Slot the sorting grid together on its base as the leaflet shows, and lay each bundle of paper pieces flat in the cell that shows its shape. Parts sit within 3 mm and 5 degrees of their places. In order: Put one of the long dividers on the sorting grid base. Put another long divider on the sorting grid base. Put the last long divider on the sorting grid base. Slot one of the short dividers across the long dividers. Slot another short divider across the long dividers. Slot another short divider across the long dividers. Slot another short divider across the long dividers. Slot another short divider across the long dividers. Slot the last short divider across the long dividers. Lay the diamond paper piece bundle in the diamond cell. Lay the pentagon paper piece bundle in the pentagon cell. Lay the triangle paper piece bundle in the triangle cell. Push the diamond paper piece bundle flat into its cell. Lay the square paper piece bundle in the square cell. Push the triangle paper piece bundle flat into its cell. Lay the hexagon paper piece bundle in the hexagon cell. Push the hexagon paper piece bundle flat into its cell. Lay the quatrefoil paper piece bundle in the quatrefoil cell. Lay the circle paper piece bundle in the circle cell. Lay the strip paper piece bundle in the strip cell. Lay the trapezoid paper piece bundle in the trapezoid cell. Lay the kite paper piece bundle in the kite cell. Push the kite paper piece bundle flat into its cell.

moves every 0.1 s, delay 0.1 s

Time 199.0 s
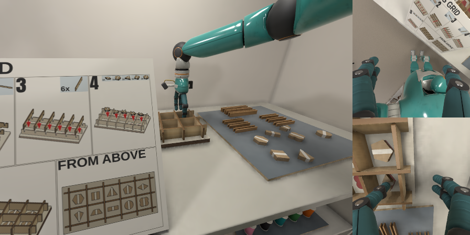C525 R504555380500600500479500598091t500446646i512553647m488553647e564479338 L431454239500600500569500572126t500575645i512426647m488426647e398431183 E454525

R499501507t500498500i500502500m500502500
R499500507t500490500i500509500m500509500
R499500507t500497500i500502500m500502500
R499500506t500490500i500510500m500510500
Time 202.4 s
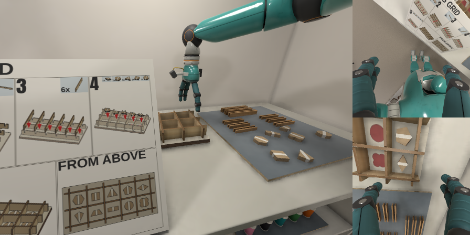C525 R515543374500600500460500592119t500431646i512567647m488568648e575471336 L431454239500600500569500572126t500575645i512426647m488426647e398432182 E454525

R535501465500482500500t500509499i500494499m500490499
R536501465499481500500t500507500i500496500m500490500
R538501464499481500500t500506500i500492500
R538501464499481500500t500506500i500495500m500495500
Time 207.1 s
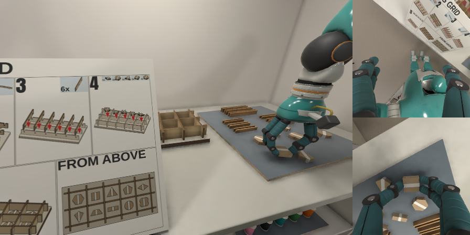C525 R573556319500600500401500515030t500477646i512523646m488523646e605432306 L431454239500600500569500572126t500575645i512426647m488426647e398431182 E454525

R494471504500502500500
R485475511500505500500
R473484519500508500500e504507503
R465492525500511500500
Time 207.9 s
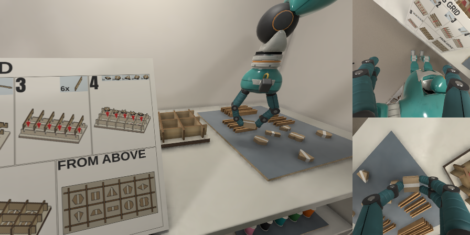C525 R549543336500600500409501542030t500477646i512523646m488523646e603439313 L431454239500600500569500572126t500575645i512426647m488426647e398431183 E454525

R457501529500514500500
R458501530501513500500
R458501530501513500500
R457500528501514500500
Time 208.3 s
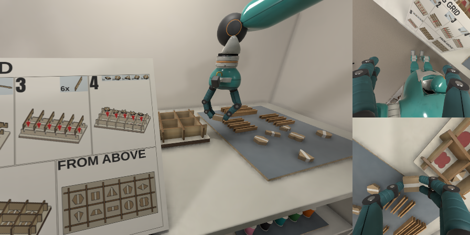C525 R533544347500600499418501557030t500477646i512523646m488523646e598452323 L431454239500600500569500572126t500575645i512426647m488426647e398431183 E454525

R456499525501514501500e468530522
R455499520501514501500e465525520
R453499515501515500500e461525518 Le500499499
R451502509500515499500e457525516
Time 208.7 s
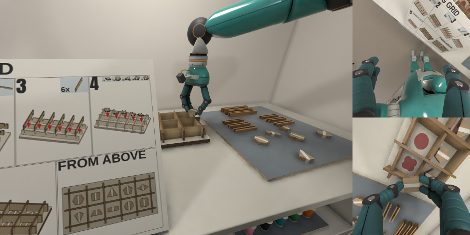C525 R511544357501600499435501576030t500477646i512523646m488523646e580470335 L431455239500600499569500572126t500575645i512426647m488426647e397432183 E454525

R448495508501515501500
R450500502500514500500
R451500499500514500500
R450499497501514500500
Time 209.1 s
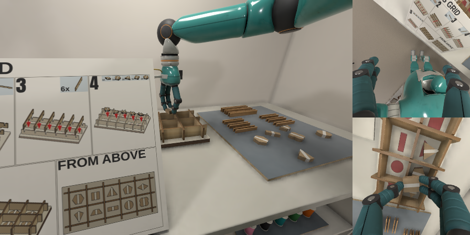C525 R491543359500600499450501587030t500477646i512523646m488523646e565476338 L431454239500600500569500572126t500575645i512426647m488426647e398431182 E454525

R450499495501514500500
R451499494501513500500
R455500495501512501500
R462503497501511501500
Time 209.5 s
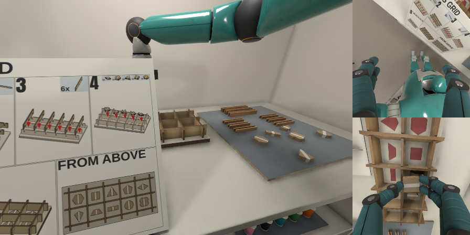C525 R470542357500600500469501595030t500477646i512523646m488523646e544480338 L431454239500600500569500572126t500575645i512426647m488426647e398431182 E454525

R470506498500509500500
R479508499500506500500
R490509499
R497508500
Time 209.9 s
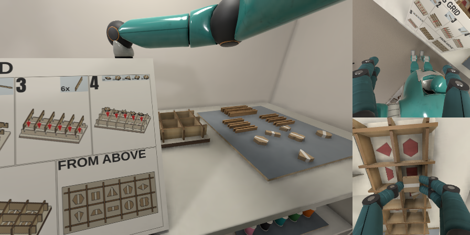C525 R458545356501600499481501598030t500477646i512523646m488523646e530483335 L431454239500600500569500572126t500575645i512426647m488426647e398431182 E454525

hold
hold
hold
R500502501
R499504501500499500500
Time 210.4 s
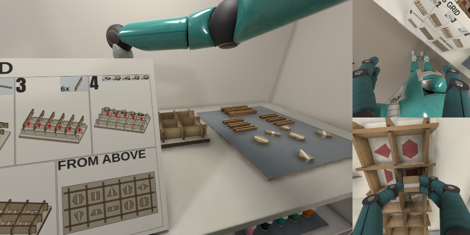C525 R458547356500600500481500598030t500477646i512523646m488523646e529484335 L431454239500600500569500572126t500575645i512426647m488426647e398431182 E454525

R499505501
R499504501
hold
hold
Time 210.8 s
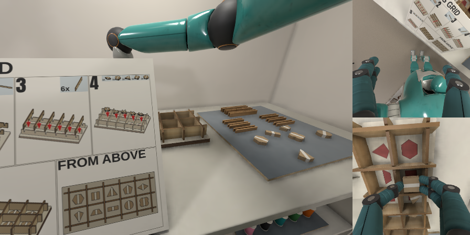C525 R458548356500600500480500598030t500477646i512523646m488523646e529485335 L431454239500600500569500572126t500575645i512426647m488426647e398431182 E454525

R500500500
hold
Rm500499500
Rt500501500i500499500
Rt500499500i500501500m500501500
Rt500498500i500502500m500502500
Rt500496500i500504500m500504500
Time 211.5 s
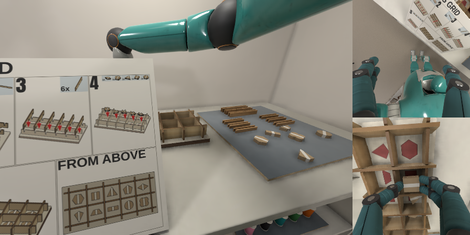C525 R458549356500600500480500598032t500475646i512524647m488524646e529485335 L431454239500600500569500572126t500575645i512426647m488426647e398431182 E454525

hold
Rt500497500m500501500
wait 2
Rm500501500
hold
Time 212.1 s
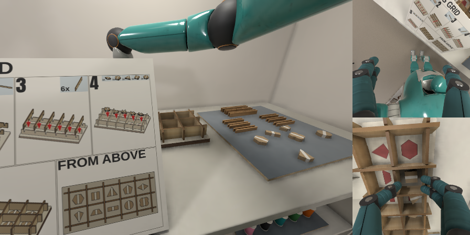C525 R458549356500600500480500598039t500471646i512527647m488527647e529485335 L431454239500600500569500572126t500575645i512426647m488426647e398431182 E454525

hold
R500495500t500495500i500505500m500505500
R501490502t500496500i500504500m500504500e502491502
R504490507t500489500i500512500m500511500
R508494511t500497500i500504500m500503500
R511498513t500491500i500510500m500510500
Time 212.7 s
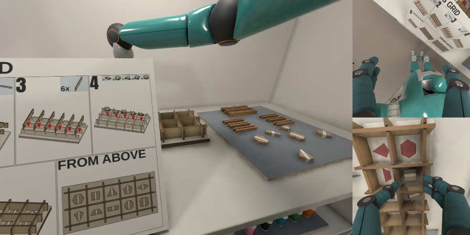C525 R458546358500600500480500598049t500466646i512532647m488532647e529482335 L431454239500600500569500572126t500575645i512426647m488426647e398431182 E454525

R514499515t500497500i500503500m500504500
R513500515t500489500i500511500m500511500
R512500514t500497500i500503500m500503500
R513500514t500490500i500510500m500510500
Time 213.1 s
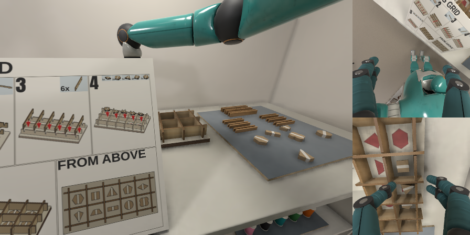C525 R463545364500600500480500598065t500459646i512540647m488540647e533482336 L431454239500600500569500572126t500575645i512426647m488426647e398431182 E454525

R513500514t500496500i500504500m500504500
R514500514500499500500t500488500i500512500m500511500
R514499513t500496500i500504500m500504500
R513500512t500490500i500511500m500511500
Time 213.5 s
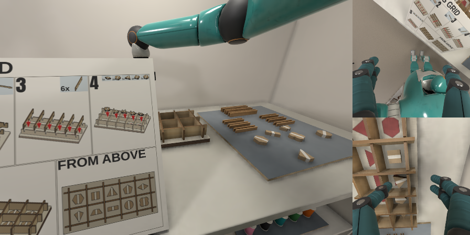C525 R469545370500600500479500598082t500450646i512549647m488549647e536481337 L431454239500600500569500572126t500575645i512426647m488426647e398431182 E454525

R510503511t500497500i500503500m500503500
R506509508t500490499i500510499m500510499
R502513503t500484499i500515499m500516499
R500515501t500485500i500513500m500513500
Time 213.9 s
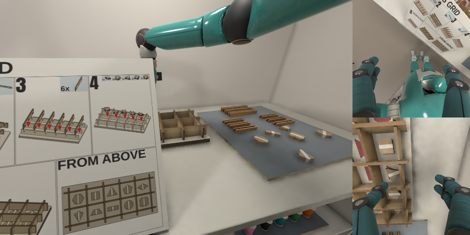C525 R474547375500600500479500598103t500440646i512559647m488559647e538483337 L431454239500600500569500572126t500575645i512426647m488426647e398431182 E454525

R500515500i500509500m500509500
R499513500t500497500i500505500m500505500
R500510500t500497500
R500506500i500502500
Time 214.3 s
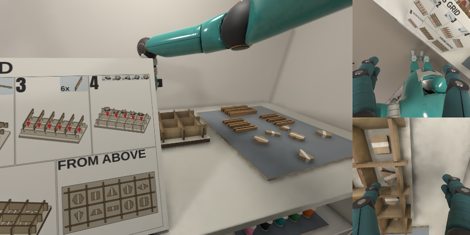C525 R473553375500600500479500598126t500427646i512572647m488572647e537485337 L431454239500600500569500572126t500575645i512426647m488426647e398431182 E454525

Rt500499500
hold
R500500500
hold
R500503499
R500506497
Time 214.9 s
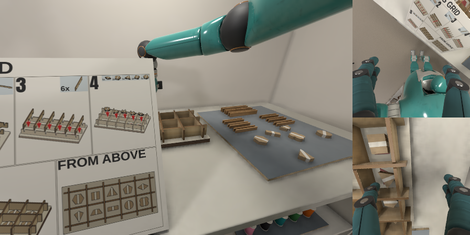C525 R474554375500600500479500598126t500425646i512574647m488574646e537486336 L431454239500600500569500572126t500575645i512426647m488426647e398431182 E454525

R499508497
R498508498
R497506499
R495504499
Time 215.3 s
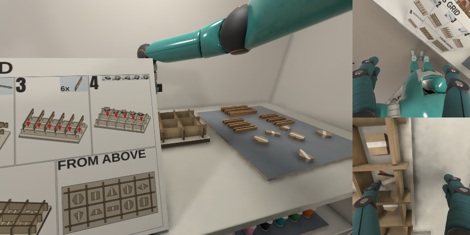C525 R473557374500600500479500598126t500425646i512574647m488574646e536487336 L431454239500600500569500572126t500575645i512426647m488426647e398431182 E454525

R493502499
R493501499
R494500499
R495499500
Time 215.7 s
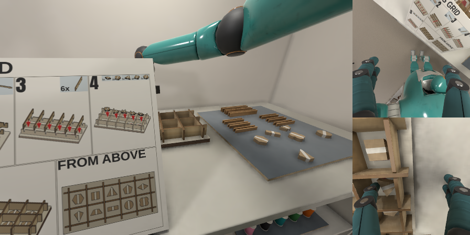C525 R471558373500600500479500598126t500425646i512574647m488574646e534488335 L431454239500600500569500572126t500575645i512426647m488426647e398431182 E454525

R496499500
R496500500
hold
hold
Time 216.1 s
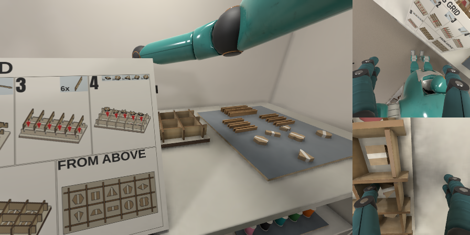C525 R469558373500600500479500598126t500425646i512574647m488574646e531488335 L431454239500600500569500572126t500575645i512426647m488426647e398431182 E454525

hold
R498500500
R496500500
R496500501
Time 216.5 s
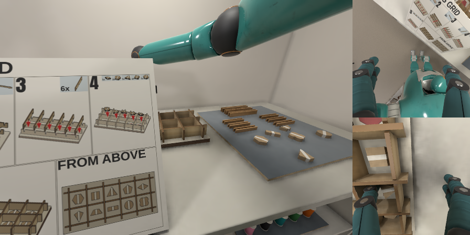C525 R468558373500600500479500598126t500425646i512574647m488574646e531488334 L431454239500600500569500572126t500575645i512426647m488426647e398431182 E454525

R497500501
hold
R499500500
hold
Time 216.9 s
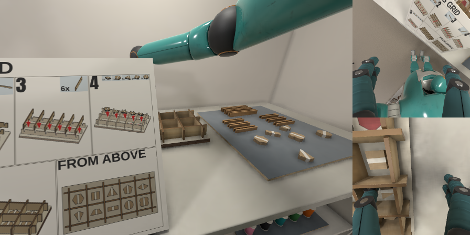C525 R467558373500600500479500598126t500425646i512574647m488574646e529488334 L431454239500600500569500572126t500575645i512426647m488426647e398431182 E454525

hold
hold
R500499499
R501498498
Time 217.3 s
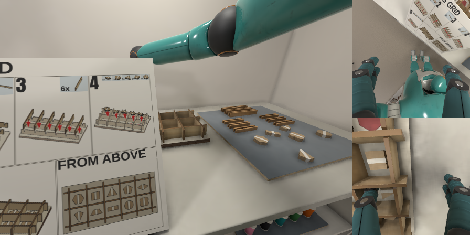C525 R467558373500600500479500598126t500425646i512574647m488574646e529488334 L431454239500600500569500572126t500575645i512426647m488426647e398431182 E454525

R502494499
R503491502
R502492507
R502495511
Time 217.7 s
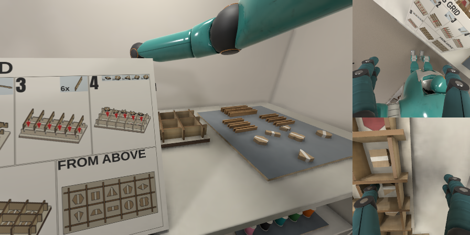C525 R468555374500600500479500598126t500425646i512574647m488574646e530487335 L431454239500600500569500572126t500575645i512426647m488426647e398431182 E454525

R502498513
R503500513
R502503508
R500503504
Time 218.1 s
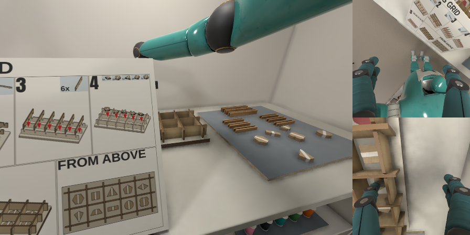C525 R469555379500600499479501598126t500425646i512574647m488574646e527486334 L431454239500600500569500572126t500575645i512426647m488426647e398431182 E454525

R500504501
R500503500
R502502499
R503500498e506497502
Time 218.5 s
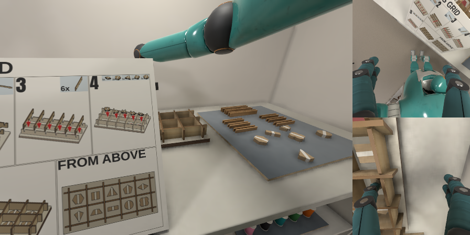C525 R469556379500600500479500598126t500425646i512574647m488574646e526487333 L431454239500600500569500572126t500575645i512426647m488426647e398431182 E454525

R504500497
R504500497
R503501497
hold
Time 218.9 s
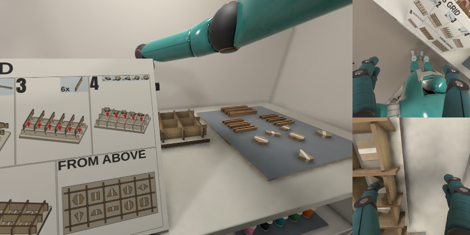C525 R470556378500600500479500598126t500425646i512574647m488574646e529486334 L431454239500600500569500572126t500575645i512426647m488426647e398431182 E454525

hold
hold
R500494501
R500487501t500500499
R500481500
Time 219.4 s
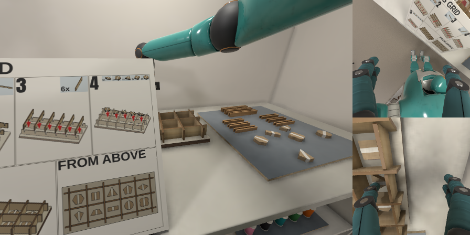C525 R470555378500600500479500598126t500425646i512574647m488574646e530486335 L431454239500600500569500572126t500575645i512426647m488426647e398431182 E454525

R501478499
R502476499
R505478498t500503500i500496500m500496500
R516487493500497500500t500505502i500497501m500497501
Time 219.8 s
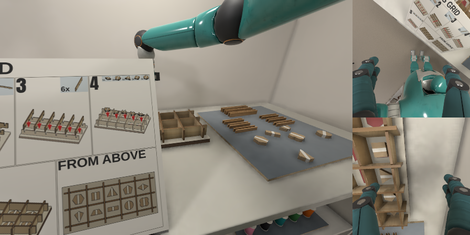C525 R472544377500600500479500598126t500426645i512573647m488573647e534481337 L431454239500600500569500572126t500575645i512426647m488426647e398431182 E454525

R530495487500495500500t500504501i500497500m500497500
R541500482500494500500t500505500i500496500m500496500e553493506
R546499480499493500500i500492500m500492500
R549500479499493500500t500503500i500496500m500496500
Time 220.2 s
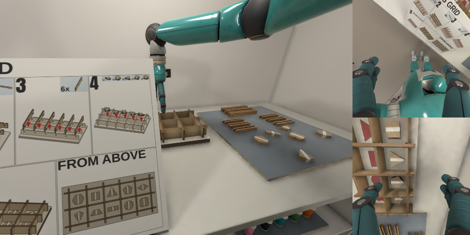C525 R488543371500600501470499595117t500432646i512567647m488567647e555478339 L431454239500600500569500572126t500575645i512426647m488426647e398431182 E454525

R549501479499493500500t500506500i500494500m500493500
R549501480499493500500t500509500m500496500
R549501481499492500500t500509499i500493499m500493499
R549501481499492500500t500508499i500491499m500492499
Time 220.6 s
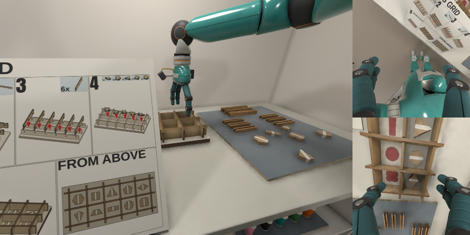C525 R506543363500600501461499592104t500440646i512561647m488561647e573474337 L431454239500600500569500572126t500575645i512426647m488426647e398431182 E454525

R548501481499493500500t500506500i500490500
R548501481499493500500t500506500i500495500m500495500
R549502481499493499500t500506500i500495500m500494500
R549501481500493499500t500507500i500495500m500494500
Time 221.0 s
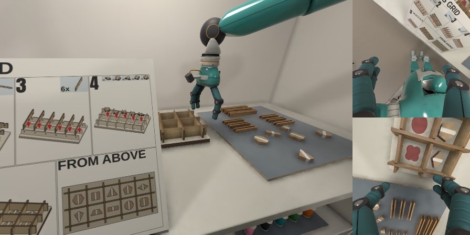C525 R528543355500600500451500587088t500447645i512552647m488553646e591462329 L431454239500600500569500572126t500575645i512426647m488426647e398431182 E454525

R549501481500492500500t500507500i500492500m500491500
R549501480499492500500t500507500i500495500m500494500
R549502480499493500500t500507500i500492500m500491500
R548502480500493500500t500506500i500490500m500495500e510466472
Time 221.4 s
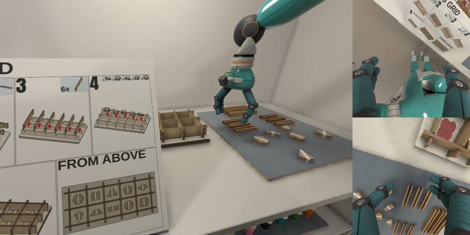C525 R549544346500600500441500581072t500456645i512545647m488544646e601445317 L431454239500600500569500572126t500575645i512426647m488426647e398431182 E454525

R546502481500493500500t500506500i500492500m500492500
R539507484499494500500i500495500m500495500
R532515486499495500500t500505500i500495500m500495500
R519520492t500505500m500495500
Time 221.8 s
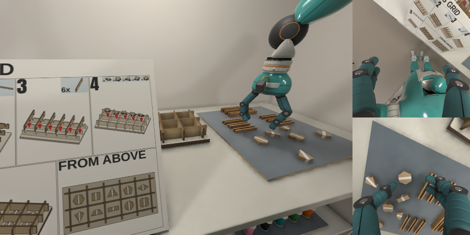C525 R567545342500600500434500575057t500462645i512536647m488537646e603430310 L430452243500600500570500572126t500575645i512426647m488426647e396429186 E454525

R508522497t500503500i500498500m500498500
R501519500t500503500i500498500m500497500
R500513501500500499500t500501500m500499500
R500507501t500503500i500497500m500498500
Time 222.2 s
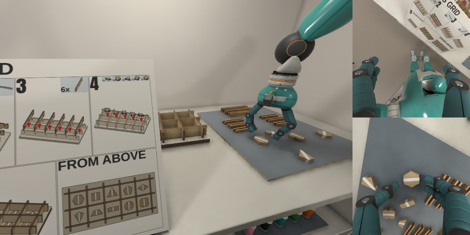C525 R571555337500600500432500574050t500466645i512533647m488533646e604435309 L431454239500600500569500572126t500575645i512426647m488426647e398431182 E454525

Rt500501500i500499500
Rt500499500m500499500
Rt500499500i500501500
R499501499
R499504499
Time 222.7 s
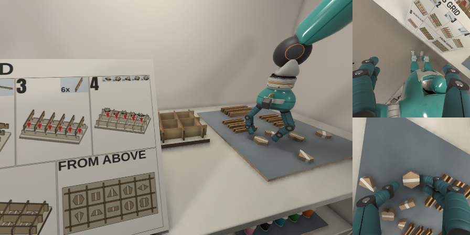C525 R571556337500600500432500574048t500467645i512532647m488532646e604437310 L431454239500600500569500572126t500575645i512426647m488426647e398431182 E454525

R499508499500499500500
R500509500
R501508500
R501507499
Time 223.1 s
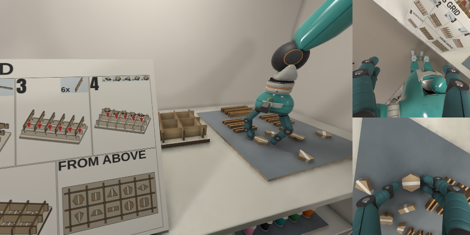C525 R571559337500600500432500573049t500467645i512532647m488532646e604439312 L431454239500600500569500572126t500575645i512426647m488426647e398431182 E454525

R500506499
hold
hold
hold
